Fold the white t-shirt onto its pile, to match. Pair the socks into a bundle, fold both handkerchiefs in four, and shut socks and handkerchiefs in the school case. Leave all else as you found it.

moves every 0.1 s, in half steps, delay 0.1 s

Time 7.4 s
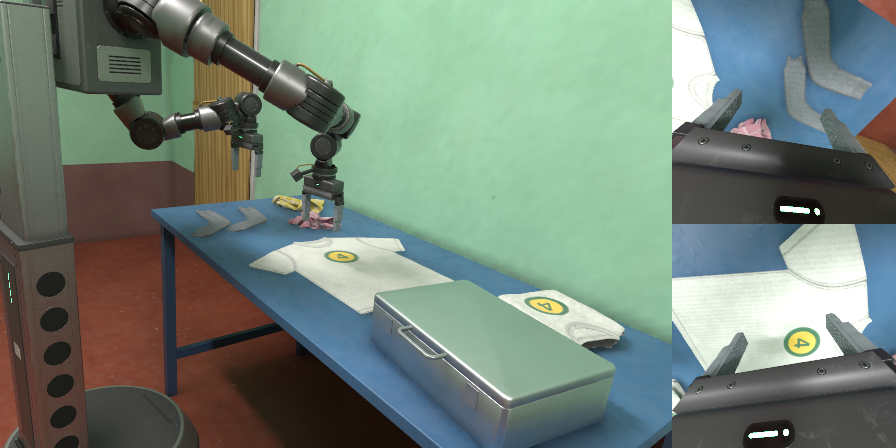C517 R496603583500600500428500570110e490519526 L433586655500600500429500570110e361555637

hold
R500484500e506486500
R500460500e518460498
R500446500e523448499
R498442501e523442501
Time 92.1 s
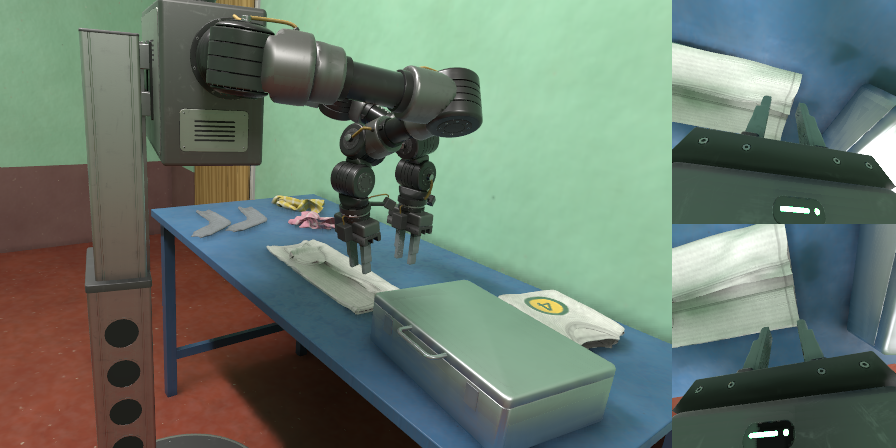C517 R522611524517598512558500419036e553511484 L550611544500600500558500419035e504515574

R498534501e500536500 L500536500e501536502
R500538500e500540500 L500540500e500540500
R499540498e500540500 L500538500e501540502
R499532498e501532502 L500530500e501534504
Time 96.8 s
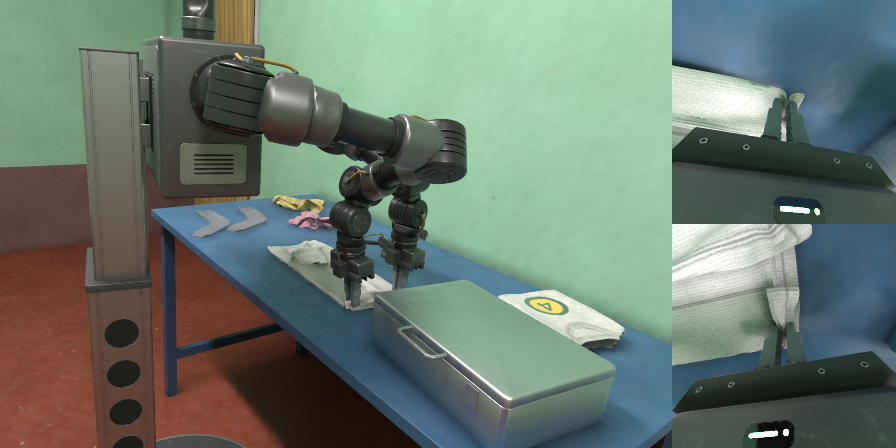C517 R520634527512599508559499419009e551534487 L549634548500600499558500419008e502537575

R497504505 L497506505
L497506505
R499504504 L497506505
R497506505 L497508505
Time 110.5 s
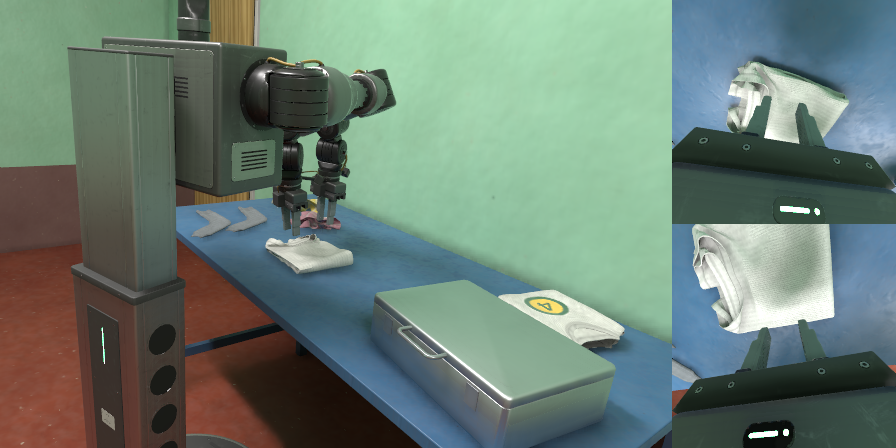C517 R479612584509599512558505419039e524513570 L499612618498600502569503428033e445516626

R538506435496500499500 L487510498495476497500
R536506436495500497500 L485510494497476497500
R533508441 L487512492499474498500
R529506446497500499500 L487512492500472500500
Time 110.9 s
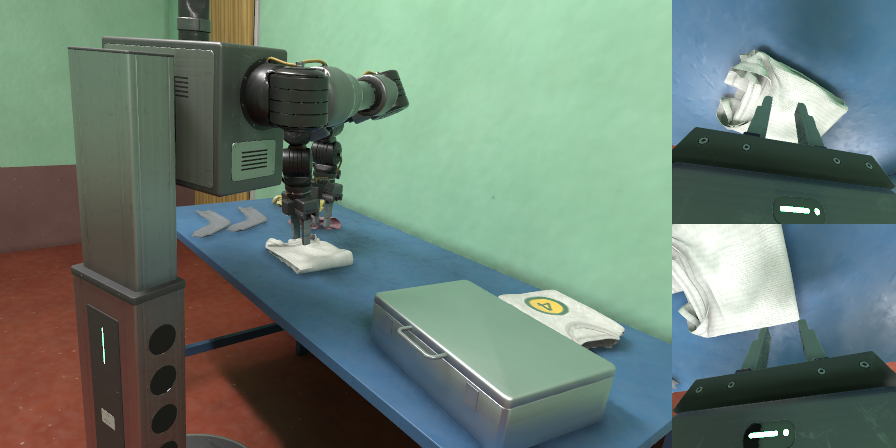C517 R486613570510599510558503419039e531514566 L496614617500600500581500442033e442519629

R526504451497500499500 L486514490500470500500
R522504459497500499500 L484518489500466500500
R517504467 L482520485500462500500
R511502477497500499500 L482522483500460500500
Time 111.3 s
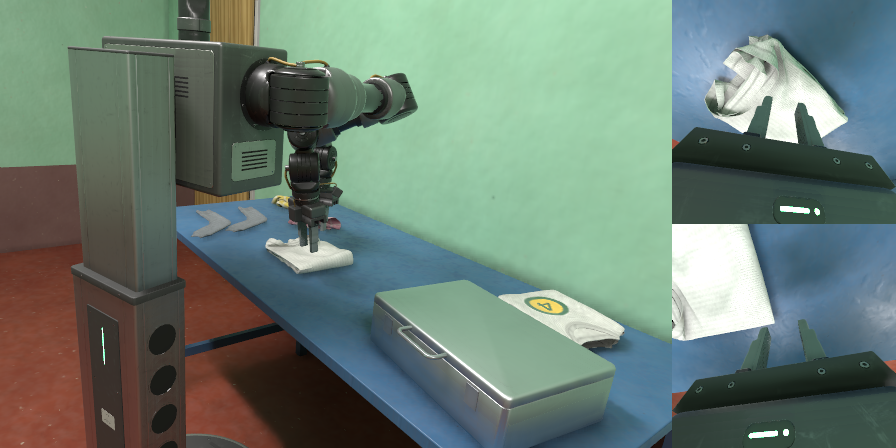C517 R491614562510599509558501419039e535515564 L492617615500600500593500464033e440523630

R508502485 L479524482500460500500
R504500492 L480524483500462500500
R501500497 L482524483500464500500
L484524484498466501500
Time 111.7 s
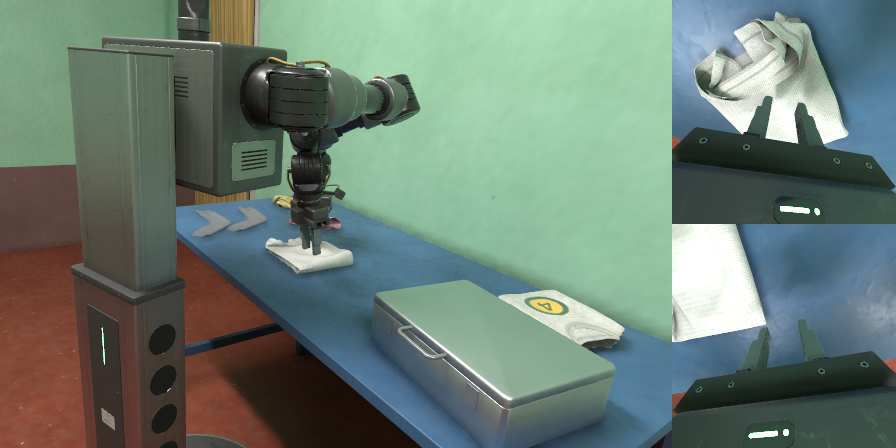C517 R492614560511599508558500419039e536515563 L489622612500600500599500489033e438528631

L485522486498470501500
L488518489500474500500
L492516494500480500500
L490516501500486500500
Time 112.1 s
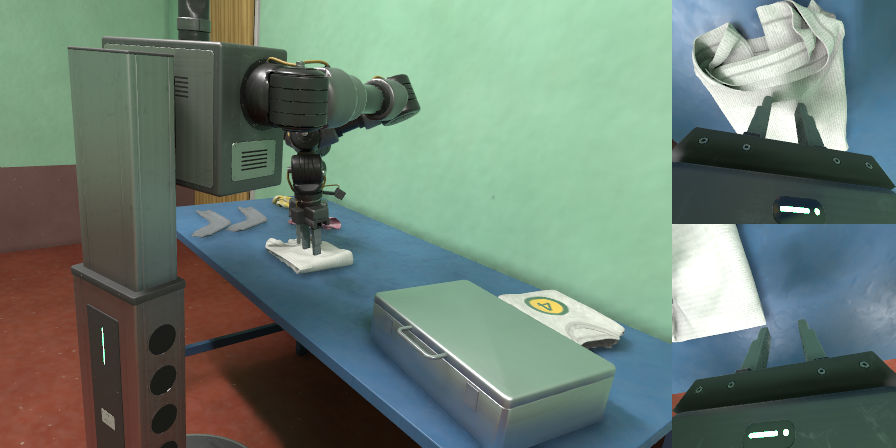C517 R492614560511599508558500419039e536515563 L486626609500600500600500510033e436533632

L488514508500490500500
L485510518500492500500
L482508523500494500497
L480506523500498500509
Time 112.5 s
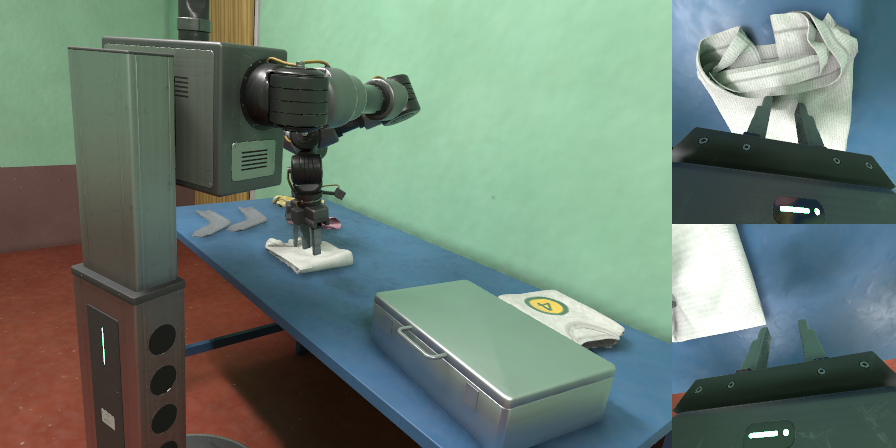C517 R492614560511599508558500419039e536515563 L483629612500600500598500518033e432536634

L482504523
L481502525503500501500
L480502528503500503500
L478502530503500503500
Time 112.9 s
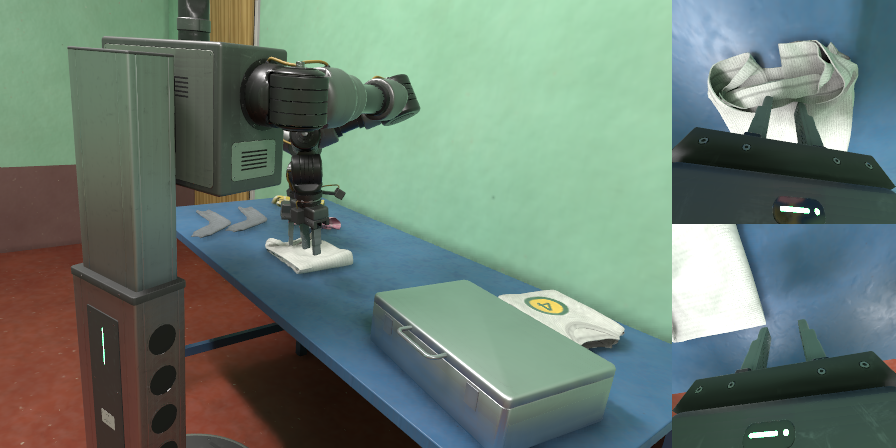C517 R492614560511599508558500419039e536515563 L479630617499600500598501518032e429536636

L479502532505500503500
L478502530505500503500
L478500530505500503500
L480500528e489490510
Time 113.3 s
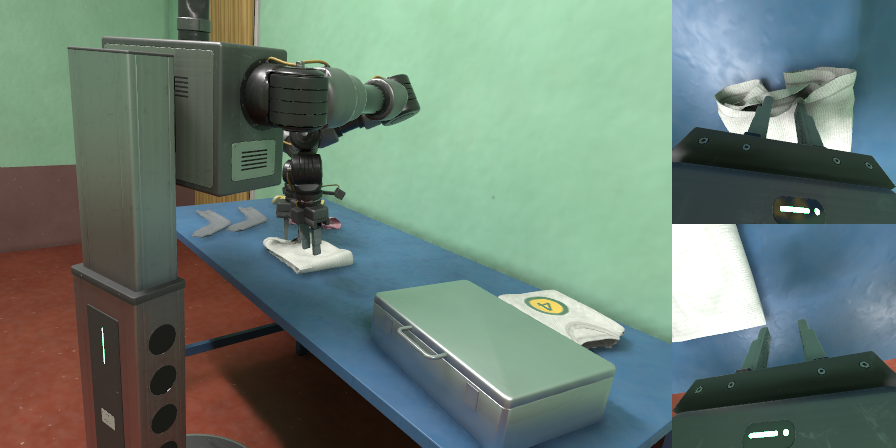C517 R492614560511599508558500419039e536515563 L475631623497600503598502518032e426535638

L481502525503500503500
L483502525503500503500
L484500522
L489500516503500501500
